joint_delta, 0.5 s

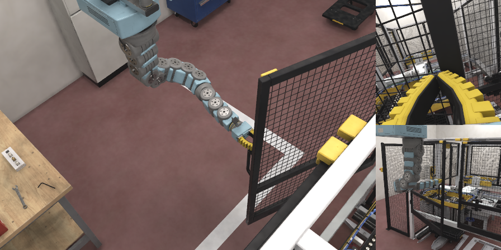R joints -5 -3 -35 28 32 -3 -100, 681 113 1305, 99 -13 0, -13 -99 1, 0. Torso joints 574. Base. Camera 1190 -624 2640, -49 37 -79, 69 72 -9

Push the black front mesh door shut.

R703535544452380479691501 T501 B500500500
